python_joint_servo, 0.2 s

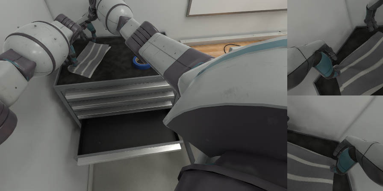R joints 77 34 -21 33 56 -66 -39, 922 -578 1011, 1 0 -100, 96 29 1, 42, tips 21 27 153, 30 89 154, 6 89 154. L joints 92 -20 -91 41 45 -74 83, 821 -357 1009, 2 -5 -100, -97 -24 -1, 42, tips 22 -26 154, 30 -89 154, 5 -90 155. Torso joints 543. Camera 107 -62 1518, 38 -52 -77, -80 -60 0
right.servo_j([1.346, 0.602, -0.367, 0.570, 0.982, -1.149, -0.686])
right.gripper.move(0.042)
right.move_thumb(0.021, 0.027, 0.153)
right.move_index(0.030, 0.089, 0.154)
right.move_middle(0.006, 0.089, 0.154)
left.servo_j([1.610, -0.347, -1.587, 0.714, 0.779, -1.290, 1.452])
left.gripper.move(0.042)
left.move_thumb(0.022, -0.026, 0.154)
left.move_index(0.030, -0.089, 0.154)
left.move_middle(0.005, -0.090, 0.155)
torso.move(0.543)

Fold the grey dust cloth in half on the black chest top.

right.servo_j([1.335, 0.609, -0.362, 0.588, 0.987, -1.153, -0.681])
right.gripper.move(0.043)
right.move_thumb(0.022, 0.026, 0.153)
right.move_index(0.030, 0.090, 0.154)
left.servo_j([1.610, -0.346, -1.587, 0.720, 0.778, -1.294, 1.455])
left.move_thumb(0.021, -0.026, 0.154)
